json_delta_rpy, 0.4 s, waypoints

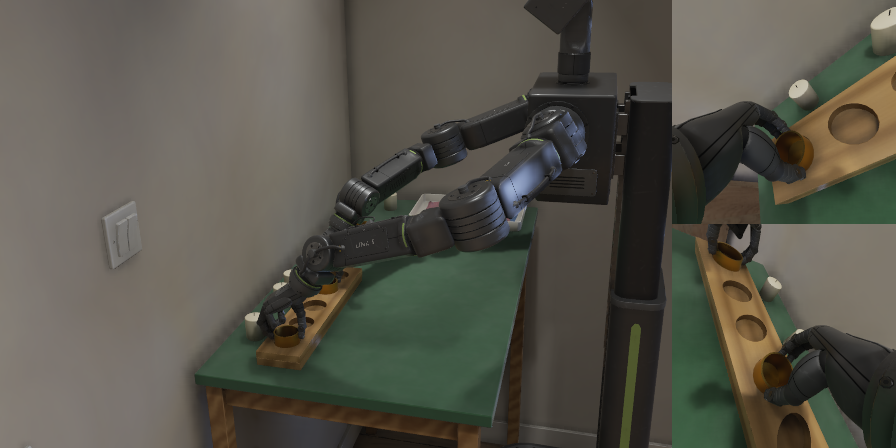R 547 223 51, -3 4 -100, 78 62 0, 42, tips 12 9 104, 20 65 105, 5 63 105, -9 36 47, -19 35 42. L 544 465 49, 0 -1 -100, -99 -14 0, 43, tips 13 -6 105, 20 -62 105, 5 -62 105, -9 -36 47, -18 -35 43. Base. Camera -8 1644 749, 32 -88 -35, -94 -33 -5

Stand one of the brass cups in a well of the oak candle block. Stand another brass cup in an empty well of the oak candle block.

{"right": {"position": {"x": -0.3, "y": -0.2, "z": 0.0}, "rotation": {"roll": -0.8, "pitch": -0.4, "yaw": 0.0}, "grip": 0.51, "thumb": {"thumb_x": 0.1, "thumb_y": -1.1, "thumb_z": 0.0}, "index": {"index_x": 0.0, "index_y": 1.0, "index_z": 0.0}, "middle": {"middle_x": 0.0, "middle_y": 1.2, "middle_z": 0.1}, "ring": {"ring_x": -0.2, "ring_y": -0.7, "ring_z": -0.5}, "little": {"little_x": 0.3, "little_y": 0.0, "little_z": -0.1}}, "left": {"position": {"x": -0.3, "y": 0.4, "z": -0.1}, "grip": 0.52, "thumb": {"thumb_x": -0.2, "thumb_y": 1.1, "thumb_z": -0.1}, "index": {"index_x": 0.2, "index_y": -1.0, "index_z": 0.0}, "middle": {"middle_x": 0.0, "middle_y": -1.1, "middle_z": 0.1}, "ring": {"ring_x": -0.4, "ring_y": 1.4, "ring_z": 0.6}, "little": {"little_x": 0.5, "little_y": 0.8, "little_z": 0.7}}}
